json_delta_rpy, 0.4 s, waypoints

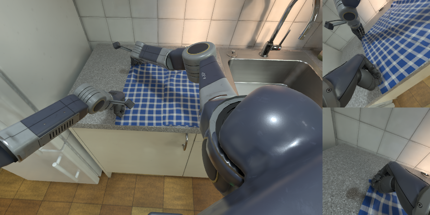R 760 -445 33, 39 10 -92, 64 -74 19, 0, tips 15 39 125, 21 50 125, 4 49 125, -12 48 122, -28 49 109. L 515 -210 29, 1 -1 -100, -63 78 -2, 0, tips 15 -30 124, 20 -43 123, 4 -46 125, -13 -47 122, -28 -49 109. Camera 91 -52 573, 47 -42 -77, -67 -75 0

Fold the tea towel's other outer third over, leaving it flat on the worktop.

{"right": {"position": {"x": -14.6, "y": -13.4, "z": 21.6}, "rotation": {"roll": 0.1, "pitch": 0.0, "yaw": 0.0}, "thumb": {"thumb_x": 1.9, "thumb_y": 18.5, "thumb_z": -7.1}, "index": {"index_x": -0.9, "index_y": -10.4, "index_z": -3.9}, "middle": {"middle_x": 0.1, "middle_y": -5.0, "middle_z": -2.0}, "ring": {"ring_x": 0.1, "ring_y": -0.7, "ring_z": -0.1}, "little": {"little_x": -0.1, "little_y": 0.2, "little_z": 0.0}}, "left": {"position": {"x": -14.1, "y": -13.6, "z": 21.0}, "rotation": {"roll": 0.0, "pitch": 0.0, "yaw": -0.1}, "thumb": {"thumb_x": -0.3, "thumb_y": -7.9, "thumb_z": 0.6}, "index": {"index_x": 1.4, "index_y": -5.5, "index_z": 1.4}, "middle": {"middle_x": -0.3, "middle_y": -2.6, "middle_z": 0.0}, "ring": {"ring_x": 0.0, "ring_y": -1.9, "ring_z": 0.0}, "little": {"little_x": 0.0, "little_y": -1.5, "little_z": 0.0}}}
